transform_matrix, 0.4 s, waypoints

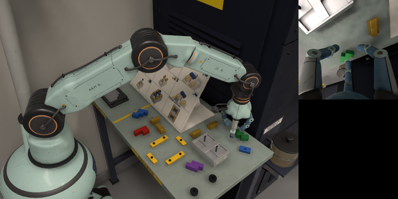R 600 -198 912, 1 1 -100, 77 64 1, 53, tips 0 -34 147, 30 17 147, -30 17 147. Base. Camera 10 -697 1679, 32 69 -65, 89 -46 -4
matrix: -0.636 0.772 0.010 0.600 0.772 0.635 0.010 -0.198 0.001 0.014 -1.000 0.912; gripper: 0.053; thumb: 0.000 -0.034 0.147; index: 0.030 0.017 0.147; middle: -0.030 0.017 0.147
base: 0.000 0.000 0.000

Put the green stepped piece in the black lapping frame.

matrix: -0.240 0.970 0.040 0.622 0.971 0.239 0.013 -0.212 0.003 0.042 -0.999 0.914; thumb: 0.000 -0.035 0.147
